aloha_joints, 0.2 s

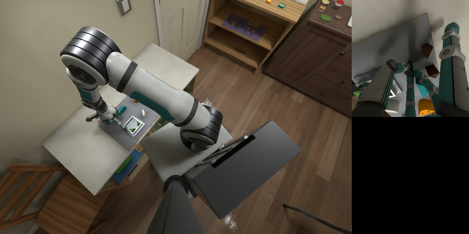R joints -37 50 103 0 28 91, 475 312 49, 0 -1 -100, 59 -80 0, 14, tips 0 -15 146, 103 -33 138, 8 12 146, -9 13 146, -106 -34 135. Torso joints 756. Camera -11 158 895, 30 -20 -93, -55 -83 0
[-0.645, 0.866, 1.789, -0.007, 0.487, 1.586, 0.09, 0.000, -0.015, 0.146, 0.103, -0.033, 0.138, 0.008, 0.012, 0.146, -0.009, 0.013, 0.146, -0.106, -0.034, 0.135, 0.756]

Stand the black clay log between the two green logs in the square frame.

[-0.644, 0.824, 1.832, 0.000, 0.490, 1.508, 0.00, 0.000, -0.007, 0.142, 0.101, -0.033, 0.139, 0.004, 0.005, 0.143, -0.006, 0.008, 0.143, -0.100, -0.032, 0.139, 0.756]
